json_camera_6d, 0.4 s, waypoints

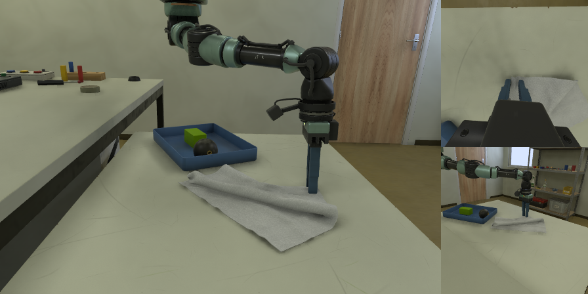R 188 78 685, 2 96 27, -11 27 -96, 17. Camera 1019, 2 -95 -32
{"arm": {"position": [0.188, 0.078, 0.685], "rotation": [0.994, 0.010, -0.110, -0.109, 0.274, -0.956], "gripper": 0.017}}

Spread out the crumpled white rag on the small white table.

{"arm": {"position": [0.187, 0.079, 0.686], "rotation": [0.994, 0.011, -0.110, -0.109, 0.275, -0.955], "gripper": 0.011}}
